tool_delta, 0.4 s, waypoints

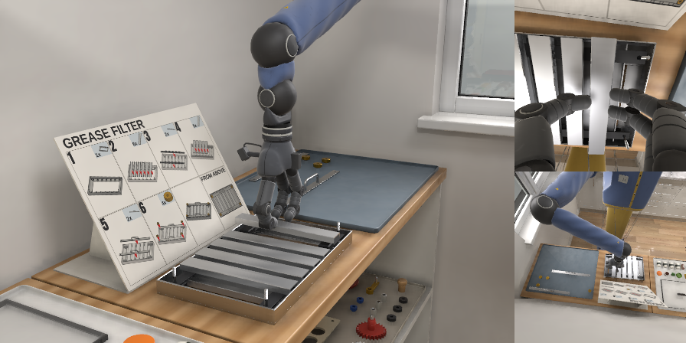R 37 436 1127, 0 100 0, 47 0 88, 26, tips 0 -25 159, 15 23 160, -15 23 160. Base. Camera 488, 0 28 96, 100 1 0

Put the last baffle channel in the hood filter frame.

R502500501500500500485t500507496i500492496m500495498 B500500500
